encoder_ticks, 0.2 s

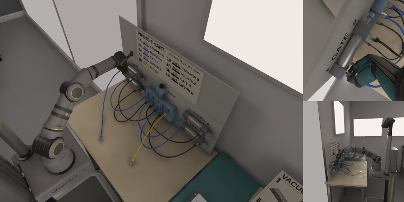R joints -28 51 -26 49 41 66 108, 643 248 192, 34 82 -46, 0 -49 -87, 8, tips 11 29 103, 18 49 106, 5 49 104. Torso joints 568. Base. Camera 108 -642 1058, 43 50 -75, 76 -65 1
1732,2626,1754,2605,2510,2795,3279,8,11,29,103,18,49,106,5,49,104,568,0,0,2048

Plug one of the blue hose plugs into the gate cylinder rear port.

1737,2635,1754,2589,2512,2797,3282,0,18,59,88,16,26,95,4,36,98,568,0,0,2048
